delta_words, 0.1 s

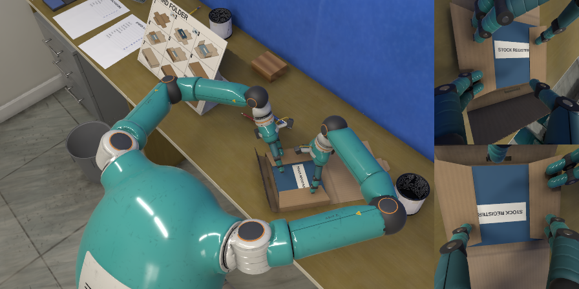R 211 1254 821, -22 97 6, -12 -8 99, 126, tips 0 -71 147, 12 73 147, -12 74 146. L 120 1236 849, 30 87 -40, 2 -42 -91, 79, tips 0 48 146, 12 -48 147, -12 -48 146. Base. Camera 1302, -5 80 60, 100 7 0

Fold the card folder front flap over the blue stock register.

R down 2 near 1 tipaway 2 close 16t500511503i500500499m500500500 L down 1 tipaway 0 open 1t500499500i500499500m500499501 B500500500
